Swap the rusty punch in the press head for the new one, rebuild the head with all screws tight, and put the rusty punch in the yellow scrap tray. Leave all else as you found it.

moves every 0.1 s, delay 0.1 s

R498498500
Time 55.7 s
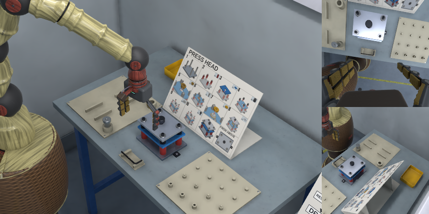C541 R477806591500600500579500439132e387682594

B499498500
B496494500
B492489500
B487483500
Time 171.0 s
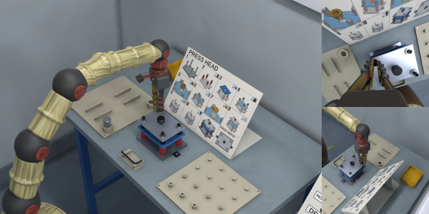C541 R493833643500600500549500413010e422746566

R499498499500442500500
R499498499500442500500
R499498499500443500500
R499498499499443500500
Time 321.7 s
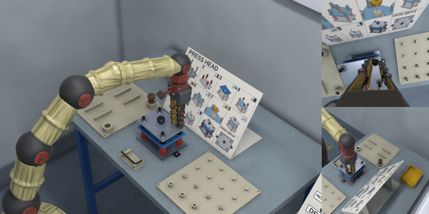C541 R513832620500600500562500421021e429746558

R500498499500442500500
R499498500500442500500
R498498500500442500500
R498498500500442500500
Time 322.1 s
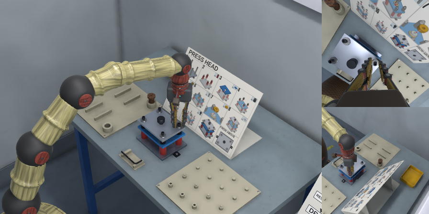C541 R513832621500600500600500497021e430746558

R499498500500442500500
R499499500500442500500
R499499499500442500500
R498498499500441500500
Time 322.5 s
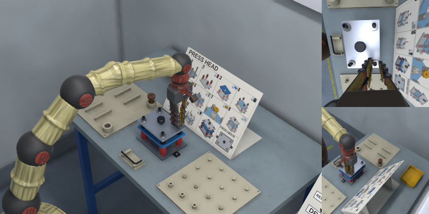C541 R513832621500600500567500575021e430746558

R498498499500441500487
R498498500501442500500
R499498500501446500500
R499498499500466500500
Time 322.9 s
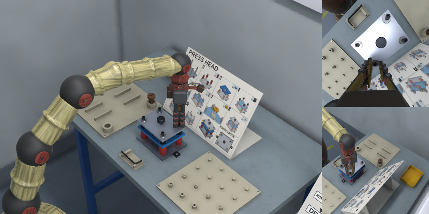C541 R513832621500600500486500599021e430746558

hold
hold
R499498499500500500496
hold
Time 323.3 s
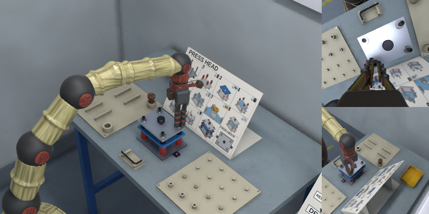C541 R513832621500600500466500594010e430746558

hold
R499498499500525499500
R499498499500549499500
R499499499500557500500
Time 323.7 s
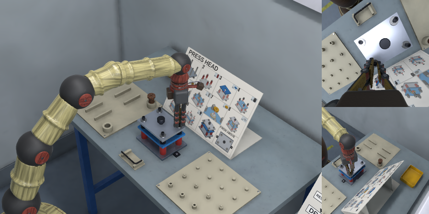C541 R513832621500600500491500600010e430746558

R499499499500557500500
R499499499500558500500
R499499499500558500500
R499499499500558500500
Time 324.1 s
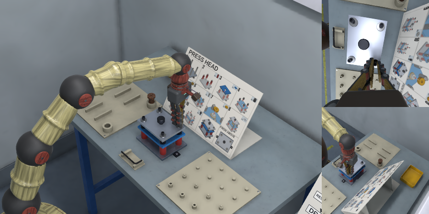C541 R513832621500600500570500572010e430746558

R499499499500558500500
R498499499500558500500
R498499499500558500500
R498499499500558500500
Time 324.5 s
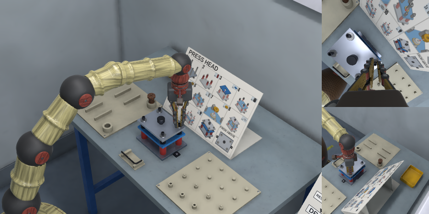C541 R513832621500600500600500493010e430746558

R498499499500558500500
R498499499500558500500
R498499499500558500500
R498499499500558500500
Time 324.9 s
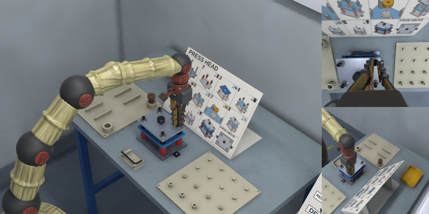C541 R513832620500600500559500419010e430746558

R498499499500558500500
R498499500500557500500
R498499500500557500500
R498499500500558500500
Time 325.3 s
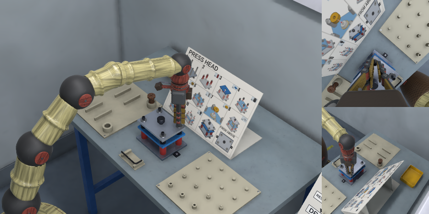C541 R513832620500600500476500403010e430746558

R498499500500558500500
R498499500500558500500
R498499500500558500500
R498499500500558500500
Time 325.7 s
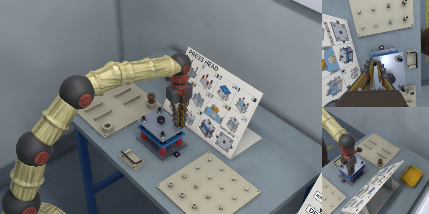C541 R513832620500600500410500456010e430746558

R498499500500558500500
R499499500500558500500
R499499500500554500511
R499499500500535500500
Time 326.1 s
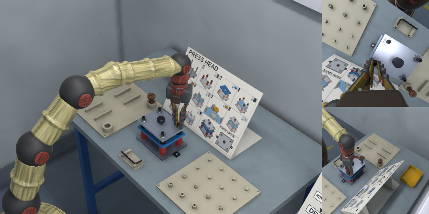C541 R513832620500600501408500539010e430746558

R499499500499514500500
hold
R499499499500500500500
R499498499
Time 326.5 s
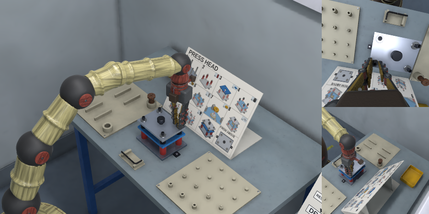C541 R513833621500600500419500559021e430746558

hold
hold
hold
R499498499500476500500
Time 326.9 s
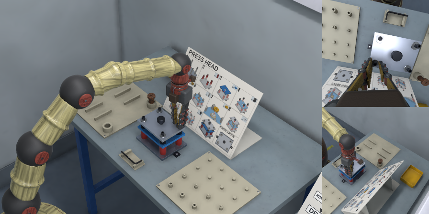C541 R513833621500600500419500558021e430746558

R499498499500452500500
R499498499500443500500
R499498499501442500500
R499499499501441500500
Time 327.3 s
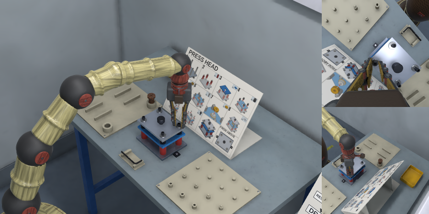C541 R513832621500600500400500495021e430746558

R499499499500442500500
R499498499500442500500
R499498499500442500500
R499498499500442500500
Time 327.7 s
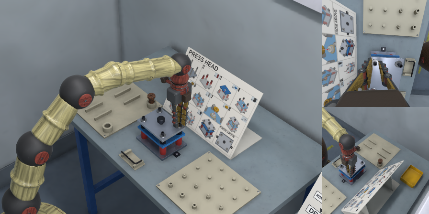C541 R513833620500600500440500420021e430746558

R499498499500442500500
R500498500500442500500
R500499500500442500500
R499499499500442500500
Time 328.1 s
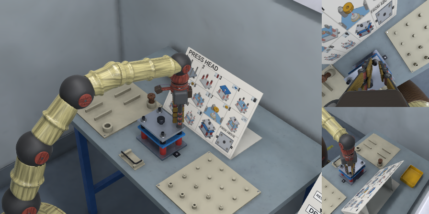C541 R513832620500600500523500403021e430746558

R499498499500442500500
R499498500500442500500
R499498500500442500500
R499499500500442500500
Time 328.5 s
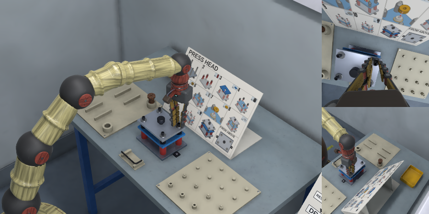C541 R513833620500600500589500455021e430746558

R499498500500442500500
R499498500500442500500
R499498500500442500500
R499499499500442500500
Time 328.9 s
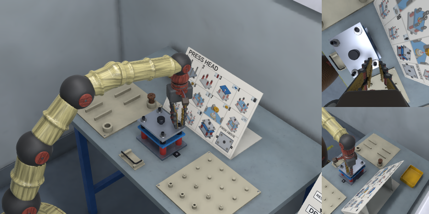C541 R513832621500600500592500539021e430746558

R499498499500442500500
R498498499500442500500
R498498500500442500487
R498499500500442500500
